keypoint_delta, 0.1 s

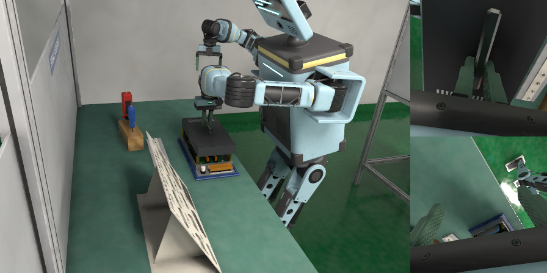R 47 525 1764, 0 100 0, 100 0 -6, 103. L 45 649 1364, -1 100 0, -96 -1 -28, 14. Base. Camera 806, 3 46 89, 100 -6 0

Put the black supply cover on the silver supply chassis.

R500500500 L499502507513500504487500496 B500500500
